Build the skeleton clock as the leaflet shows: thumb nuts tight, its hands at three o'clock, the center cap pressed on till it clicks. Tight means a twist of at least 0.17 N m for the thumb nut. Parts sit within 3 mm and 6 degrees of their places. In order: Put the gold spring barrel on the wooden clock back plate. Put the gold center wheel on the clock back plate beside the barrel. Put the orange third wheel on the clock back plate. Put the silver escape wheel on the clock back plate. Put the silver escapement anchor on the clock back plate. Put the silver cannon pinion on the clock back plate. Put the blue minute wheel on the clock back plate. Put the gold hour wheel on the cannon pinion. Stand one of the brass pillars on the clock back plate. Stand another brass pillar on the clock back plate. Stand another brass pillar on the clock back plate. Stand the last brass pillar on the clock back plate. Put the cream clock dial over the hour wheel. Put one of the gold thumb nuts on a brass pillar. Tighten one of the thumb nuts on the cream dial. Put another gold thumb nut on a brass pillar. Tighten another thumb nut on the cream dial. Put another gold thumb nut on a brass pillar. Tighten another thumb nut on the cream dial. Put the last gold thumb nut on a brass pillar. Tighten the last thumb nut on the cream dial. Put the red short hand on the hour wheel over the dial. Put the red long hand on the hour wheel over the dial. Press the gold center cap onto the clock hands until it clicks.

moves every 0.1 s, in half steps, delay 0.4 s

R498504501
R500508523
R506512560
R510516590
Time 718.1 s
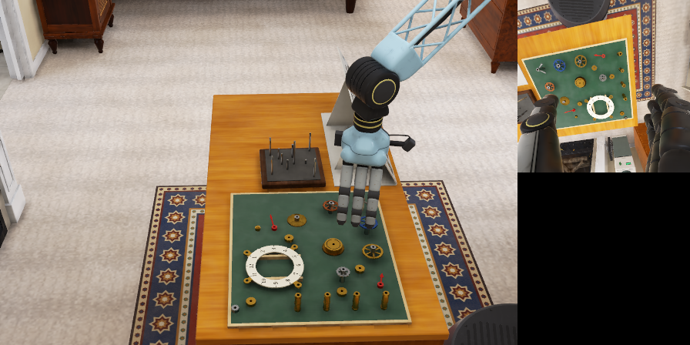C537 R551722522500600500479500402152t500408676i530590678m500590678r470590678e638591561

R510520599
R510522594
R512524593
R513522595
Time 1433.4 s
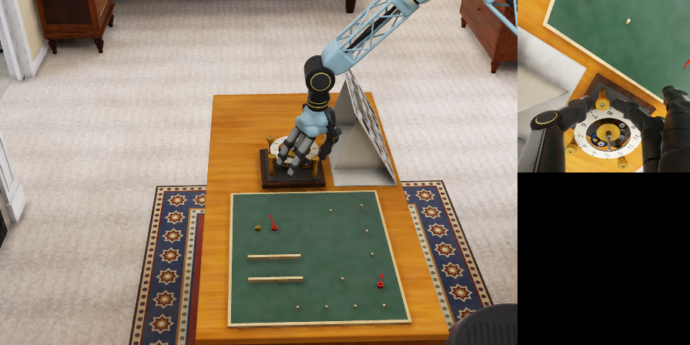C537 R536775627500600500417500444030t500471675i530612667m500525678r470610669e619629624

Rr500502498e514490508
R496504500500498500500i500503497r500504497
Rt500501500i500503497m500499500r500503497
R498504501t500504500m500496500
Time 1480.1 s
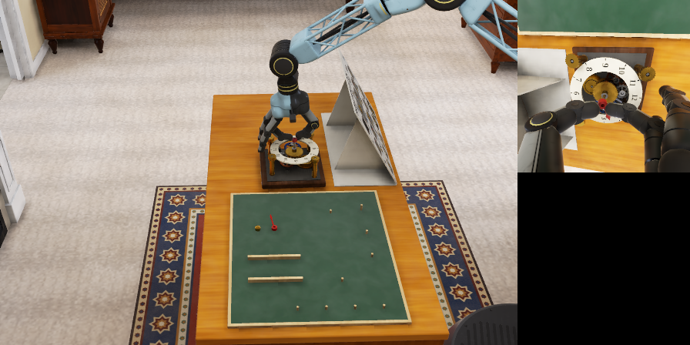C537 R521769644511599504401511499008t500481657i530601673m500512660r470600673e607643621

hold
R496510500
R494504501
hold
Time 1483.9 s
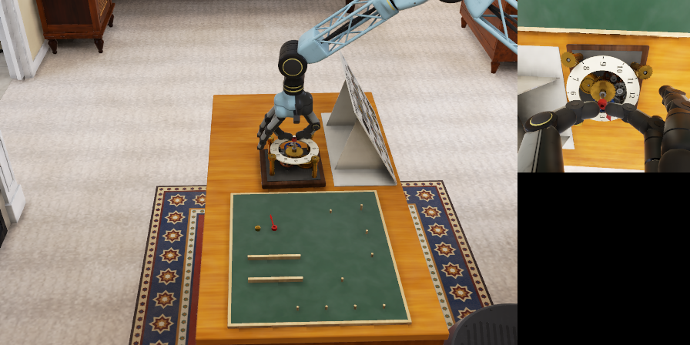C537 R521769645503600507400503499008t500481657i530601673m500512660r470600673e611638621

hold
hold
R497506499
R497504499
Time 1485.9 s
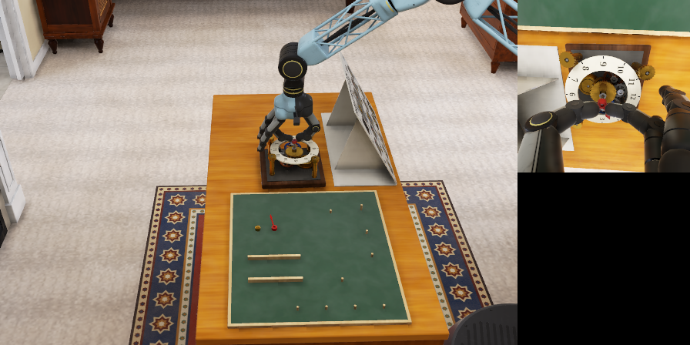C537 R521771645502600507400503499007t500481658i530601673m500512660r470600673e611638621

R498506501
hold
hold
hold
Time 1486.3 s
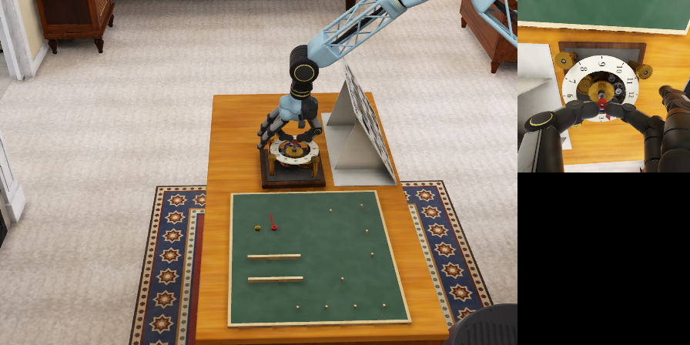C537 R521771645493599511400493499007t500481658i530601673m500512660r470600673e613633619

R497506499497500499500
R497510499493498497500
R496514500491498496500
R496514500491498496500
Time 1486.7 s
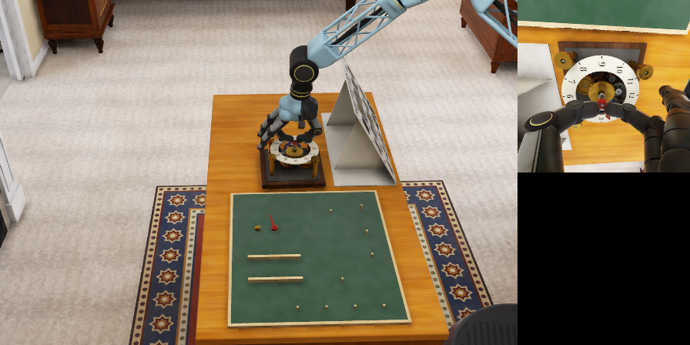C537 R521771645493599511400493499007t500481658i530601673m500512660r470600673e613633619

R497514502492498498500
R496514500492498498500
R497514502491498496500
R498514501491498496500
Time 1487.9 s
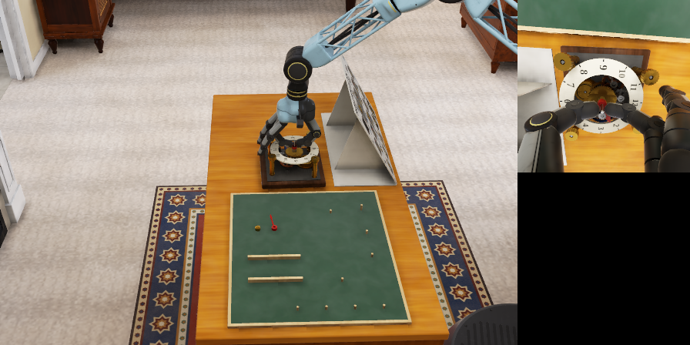C537 R521776644497600500400497497008t500481657i530601673m500512660r470600673e613641627

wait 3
Rt500502499m500498499
Rt500500499m500499500
Rt500499500m500501500
hold
Rt500498500m500502500
Rt500498500m500502500
Rt500495500i500502499m500506500r500502499
Ri500512493m500508500r500513493
Rt500498500i500516490r500516490
Ri500515490r500516489
Ri500512491m500501500r500512491
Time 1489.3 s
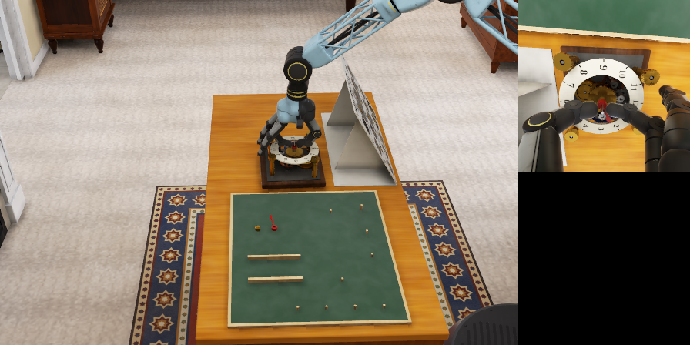C537 R521776644497600500400497497015t500477657i530602673m500516660r470601673e613641627

Ri500509493r500509493
R498508501
R498514501r500502498
R498516501t500504500i500501499m500497500
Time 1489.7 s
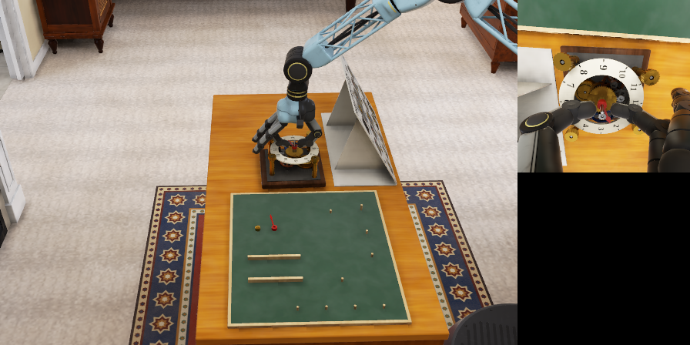C537 R521776644497600500400497497021t500476657i530620661m500521660r470621660e613641627

Rt500501500i500499500m500498499
Rt500503499i500496504m500495498r500498501
Rt500502500i500501499m500498500r500503498
Rt500500501i500501499m500499500
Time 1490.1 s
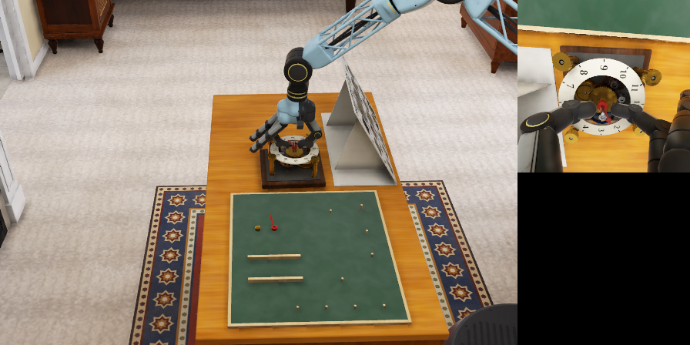C537 R521778644497600500400497497019t500478657i530624657m500520660r470622659e613642627

Rt500502499i500496503m500497499r500502498
Rt500502499i500492506r500496503
Rt500503499m500496499r500493506
Ri500492506r500495504
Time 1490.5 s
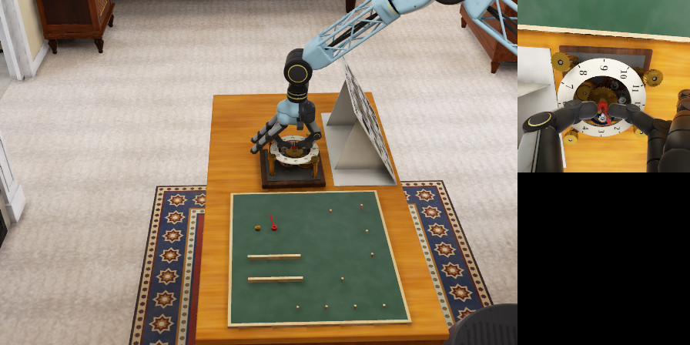C537 R521778644497600500400497497015t500479657i530623658m500517659r470621660e613642627

Ri500492505r500497502
Ri500492505
Ri500494504
Ri500497502m500499500
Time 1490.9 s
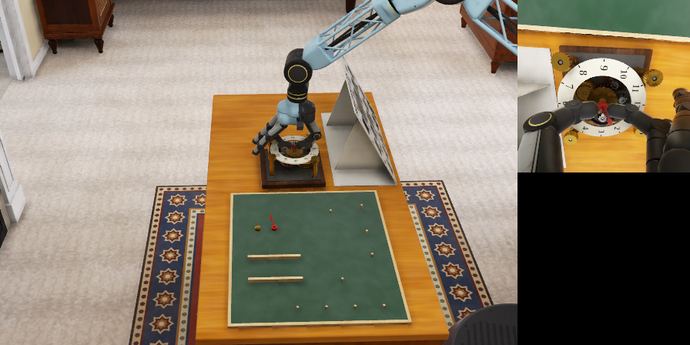C537 R521778644497600500400497497011t500480657i530615664m500515659r470614666e613642627

Rt500501500i500502499m500500501r500501499
R497504499500504504500i500506496r500502498
R497504499499510510500i500508495r500504497
R498504501501516513500i500508495r500505496
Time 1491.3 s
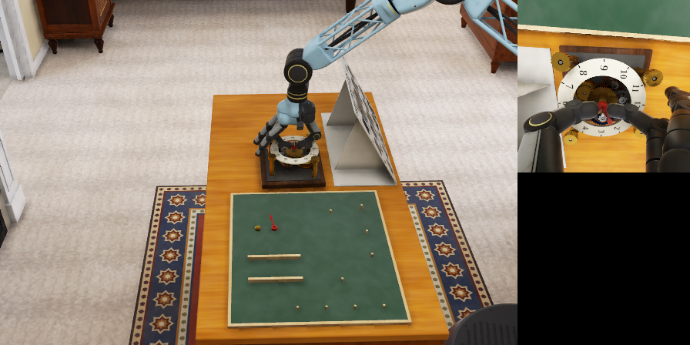C537 R521778644497600500400497497011t500480657i530607670m500515659r470612667e613642627

R498504501500522512500i500507495r500505496
R498504501500526507500i500505496m500500499r500505496
R498504501499528503500i500504497
R497504499500528500500r500503498
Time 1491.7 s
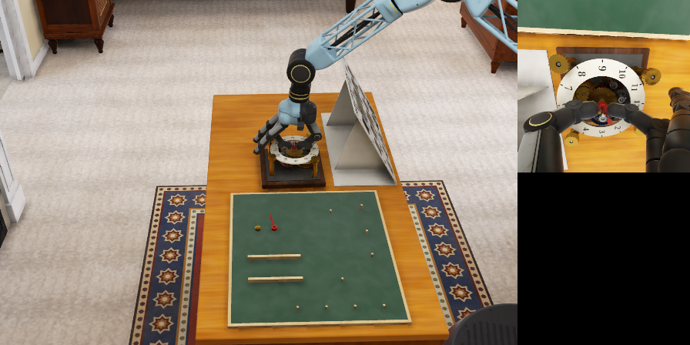C537 R521778644491600500400491503012t500480658i530615665m500516660r470615665e614640627

R497504499502528499500t500500501i500502499r500502498
R496504500502526499500i500501499
R496504500500522500500i500501499r500501499
R496502500500514500500t500501500i500501499m500500501
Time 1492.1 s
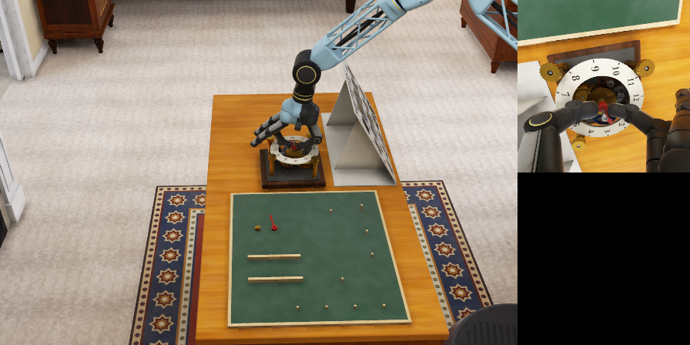C537 R521778644488599502403488522013t500480657i530621660m500516659r470621660e614637624

hold
R498504501t500501499
Ri500505496m500501500r500502498e512486504
hold
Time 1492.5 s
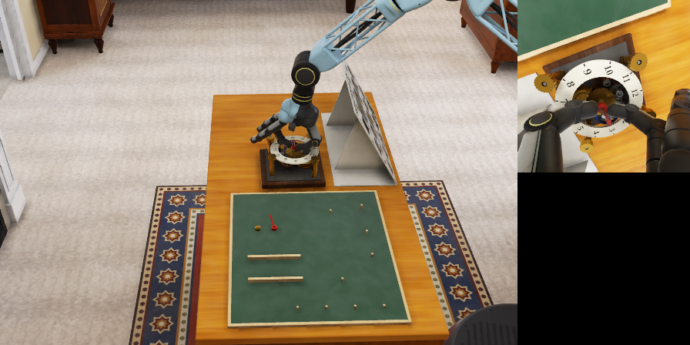C537 R521777644489599504408488537013t500479659i530620661m500516660r470622659e612636621

Rt500502499r500502498
hold
hold
hold
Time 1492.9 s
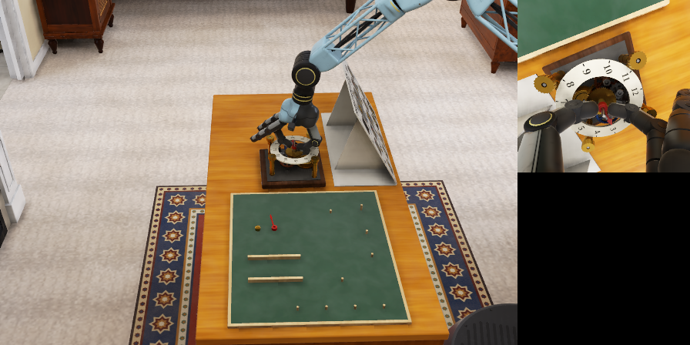C537 R521778644489599504408488537014t500480658i530623658m500517660r470623658e612636621

hold
hold
R496504500500502500500
R496504500500504500500t500500499m500502500
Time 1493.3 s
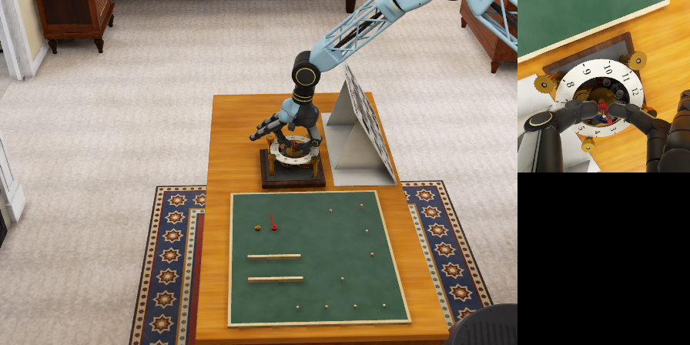C537 R521778644489599504408488537014t500480658i530625657m500517660r470624657e612636621

Rt500496500m500506500
Rt500493499m500507500
Rt500493500m500505500
Rt500496500
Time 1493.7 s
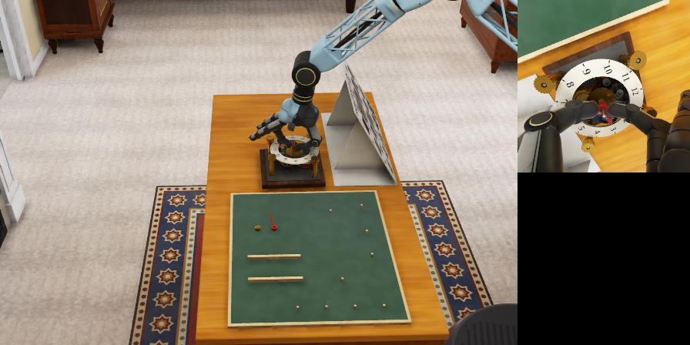C537 R521778644489599504408488538015t500480658i530625657m500518660r470624657e612636621

hold
R498502501t500500501
R498492501
R498480501t500501500
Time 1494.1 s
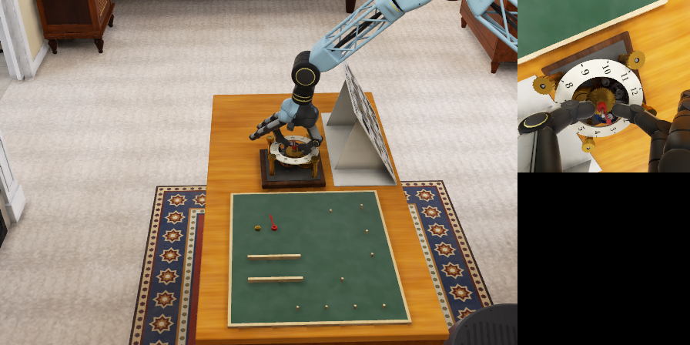C537 R521778644489599504408488538027t500473657i530625657m500524660r470624657e612636621

R497470499
R499464498
R496458498
R496456498
R495472499
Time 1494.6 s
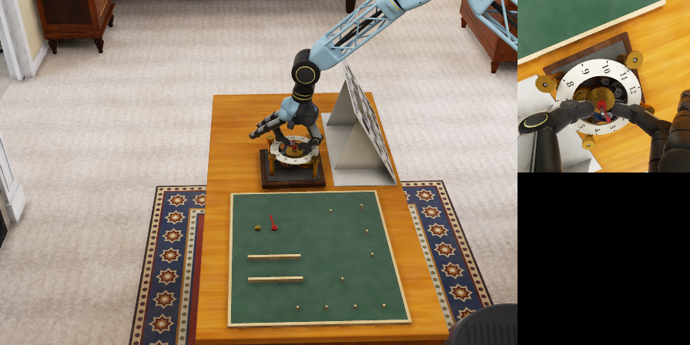C537 R521775644489599504408488538027t500473658i530625657m500524660r470624657e613634620

hold
hold
hold
hold
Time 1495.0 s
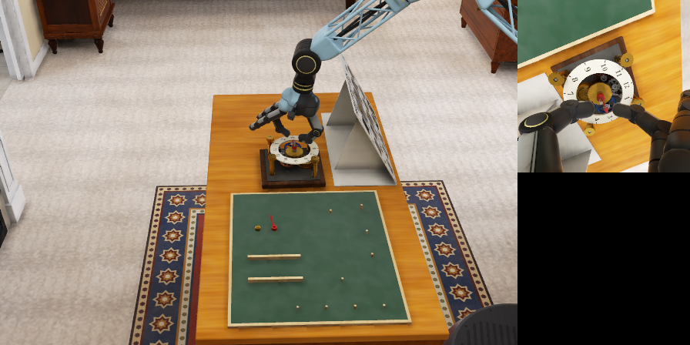C537 R521766644488599504408488538027t500474658i530625657m500524660r470624657e616629618

R496496489500510500500
R493488476499520498500
R488484465499526498500
R488486461499526498500
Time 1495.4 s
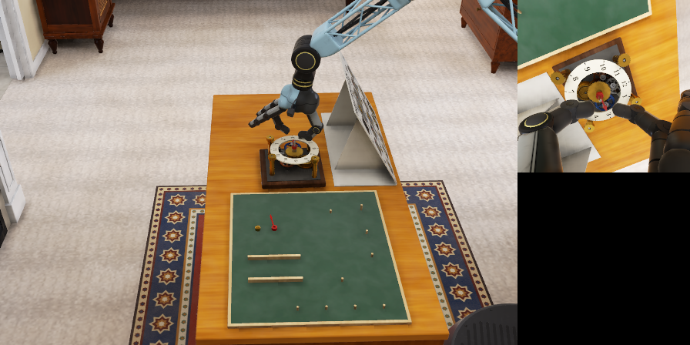C537 R521765644489599504408488538027t500474658i530625657m500524660r470624657e616629619

R487488454499526498500
R485488448499526498500
R481490437499526498500e498474454
R481492434499526498500
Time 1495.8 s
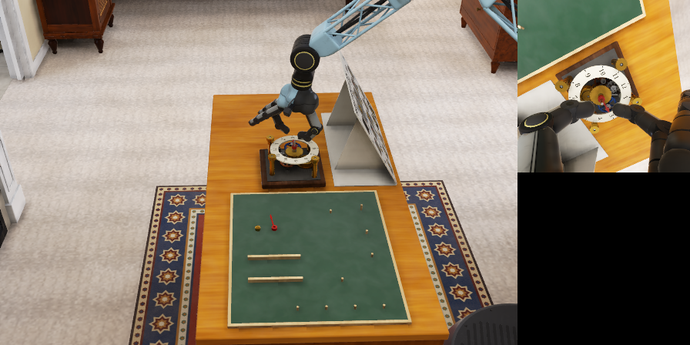C537 R520763638490599505414489550027t500474658i530625657m500524660r470624657e614626612

R479496426499526498500
R476502421500526500500
R476510417499526498500
R476514417499524498500
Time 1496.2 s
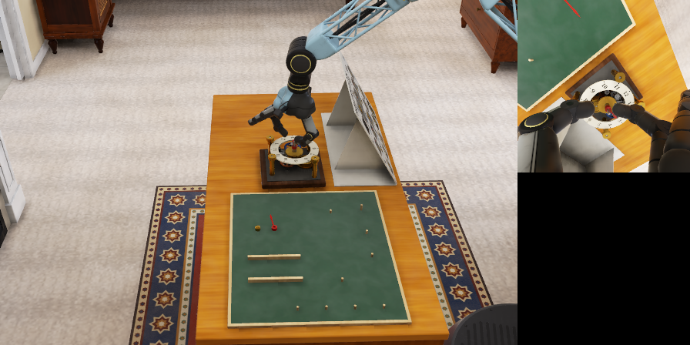C537 R517760627492599506425490565027t500474658i530625657m500524660r470624657e611624604

R478518417499524498500
R476522414499526498500
R478530417499526498500
R479538422500526500500
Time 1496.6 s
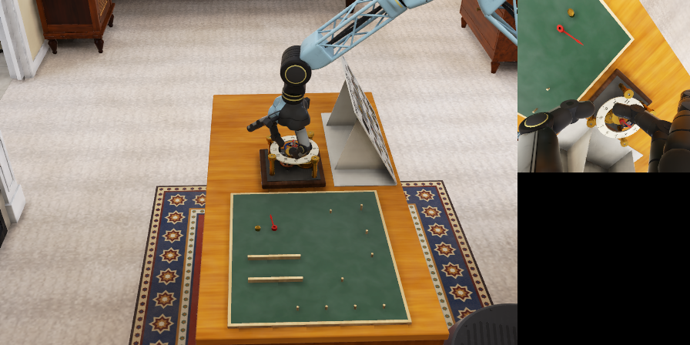C537 R514760611493600507438491578027t500474658i530625657m500524660r470624657e607624592

R481546430500526500500
R483548433499526498500e481516457
R484552442499526498500
R483554449498526501500
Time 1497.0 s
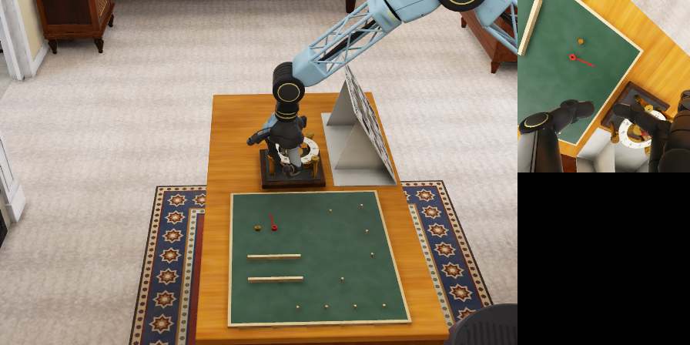C537 R509765593496600507455492589027t500474658i530625657m500524660r470624657e601627580

R486556457498524501500
R489558467500524500500
R492558475500516500500
R495556480
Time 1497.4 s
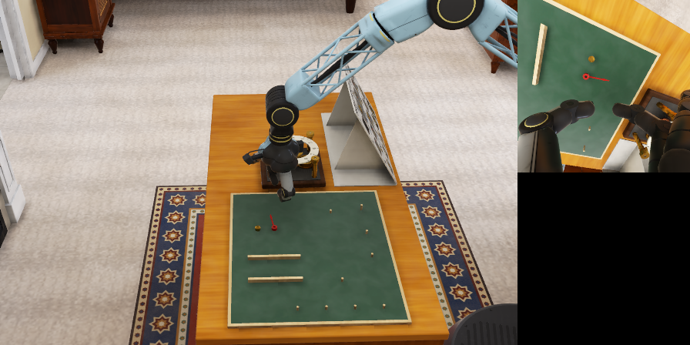C537 R507774580498600507473492596027t500474658i530625657m500524660r470624657e595634572

R496552486
R495544491
R494530494
R496514498
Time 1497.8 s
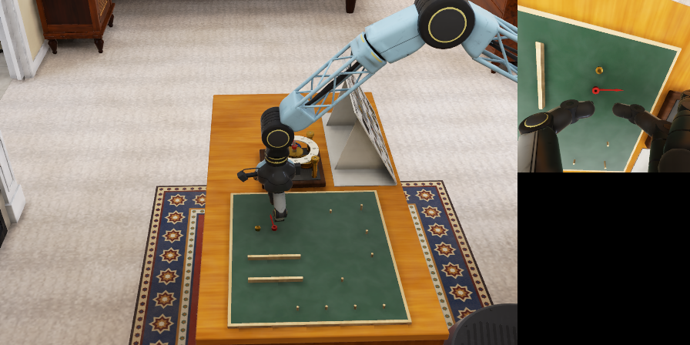C537 R505784575499600507484493598027t500474658i530625657m500524660r470624657e591641567

hold
hold
hold
R498514501
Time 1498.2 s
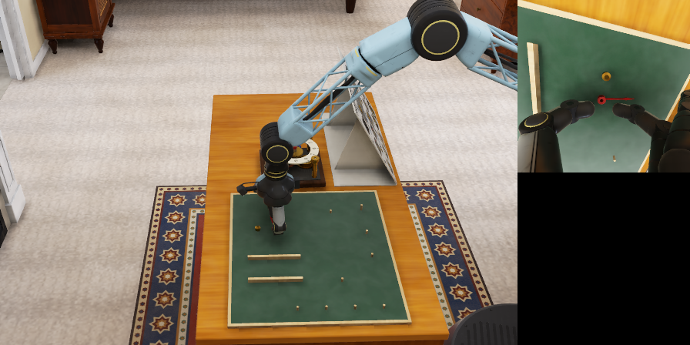C537 R505791573498600507484493598027t500474658i530625657m500524660r470624657e589645566

R498524501499498498500
R497528502
R497522502
hold
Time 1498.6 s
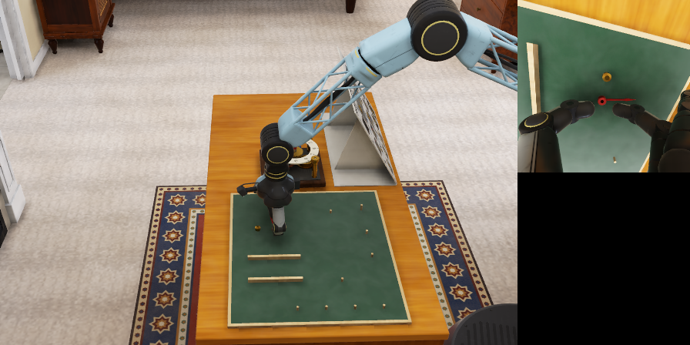C537 R505791573498600507483493598027t500474658i530625657m500524660r470624657e588645566

R498506501
hold
hold
hold
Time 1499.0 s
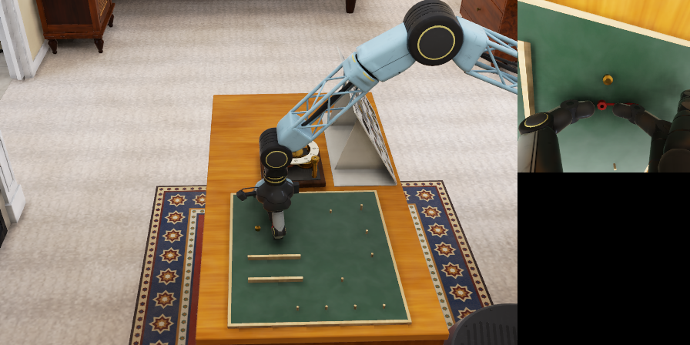C537 R505795573499600507483493598027t500474658i530625657m500524660r470624657e587648567

Rt500502500m500498500
Rt500505500m500495500
hold
Rt500504500m500495500
Rt500503500m500495500
Rt500503500m500495500
Rt500503500m500495500
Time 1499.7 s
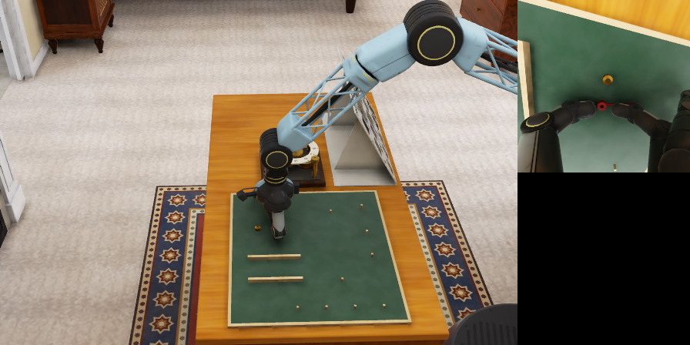C537 R505795573499600507483493598019t500478658i530625657m500520660r470624657e587648567

Rt500504500m500495500
Rt500504500m500495500
Rt500500499m500499500
R498506501t500501498i500498502m500497497r500498502
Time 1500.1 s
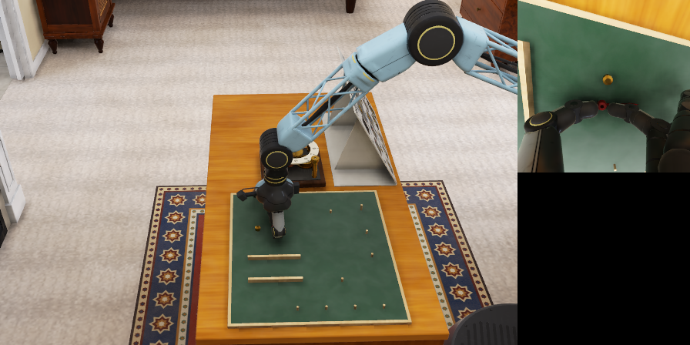C537 R505795573499600507483493598011t500480658i530625657m500515660r470624657e587648567

Rt500502498i500494505m500495497r500494505
Ri500493506m500495497r500493506
Rt500503499i500492506r500492506
Ri500492506r500492506
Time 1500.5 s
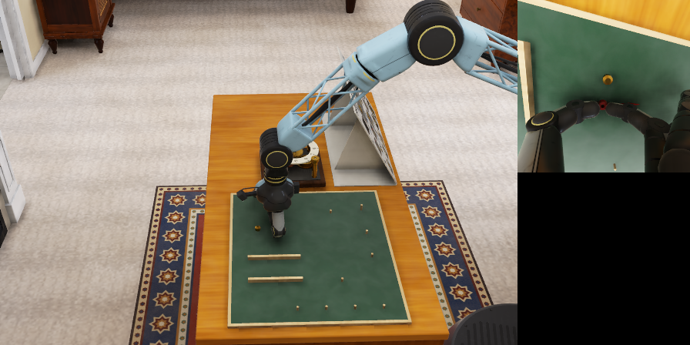C537 R505795573499600507483493598008t500481658i530625657m500513660r470624657e587648567

Ri500492506r500492506
Ri500492505r500492505
Ri500493505r500492505
Ri500494503r500492505
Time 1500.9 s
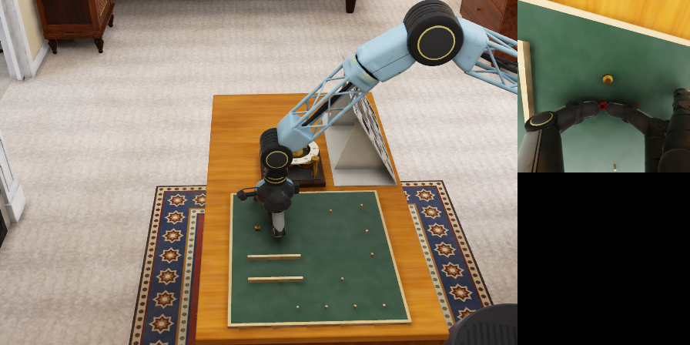C537 R505795573499600507483493598008t500481658i530615665m500513660r470615664e587648567

Ri500495503r500493504
hold
Ri500496502r500497502
hold
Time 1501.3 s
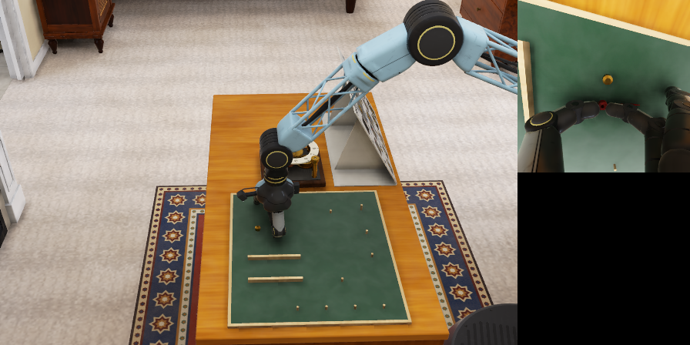C537 R505795573499600507483493598008t500481658i530606671m500513660r470605671e587648567

hold
R498498501
R498490501
R497484502
R497482502
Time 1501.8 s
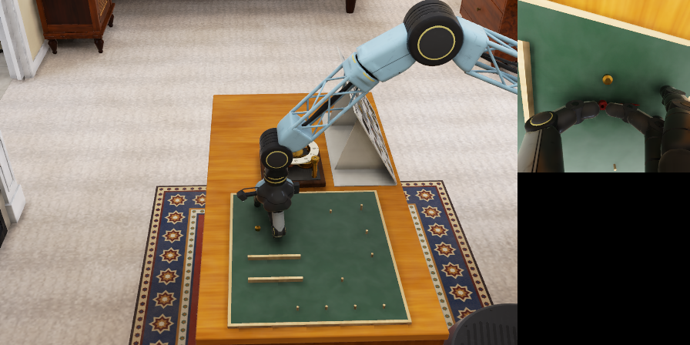C537 R505795573499600507483493598008t500481658i530601673m500513660r470601674e587648566

R497484502
R497484499
R497484499
R496484500
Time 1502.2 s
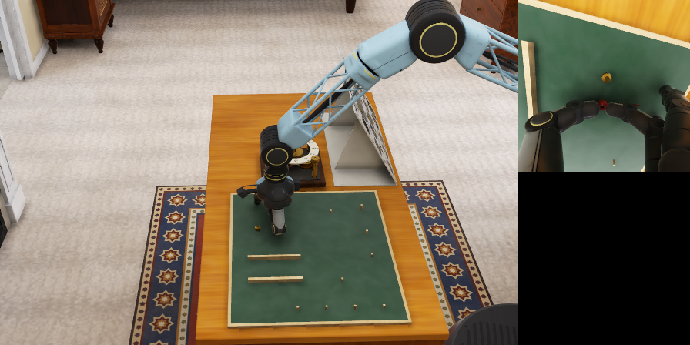C537 R505792573499600507483493598008t500481658i530601673m500513660r470600674e588646567

R497490502
hold
hold
hold
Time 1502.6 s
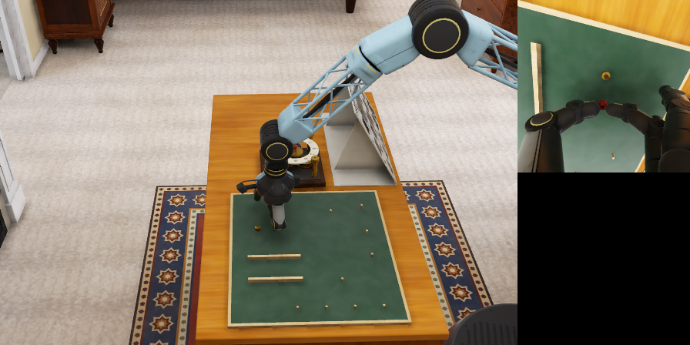C537 R505788573499600507483493598008t500481658i530601673m500513660r470600674e589643566

hold
R498492501500490500500
R498480501500478500500
R499470503500472500500
R500470507500472500500e523460523
